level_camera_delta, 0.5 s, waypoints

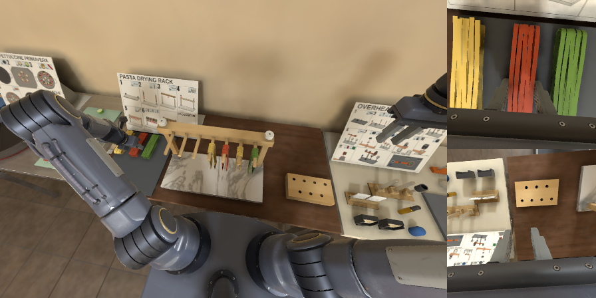R 459 359 275, 0 100 0, -99 0 16, 30. L -453 704 487, 5 95 30, 98 0 -18, 38. Base. Camera 731, 0 83 56, 100 0 0

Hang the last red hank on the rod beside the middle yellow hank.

R500500500 L501452498500501499496 B500500500
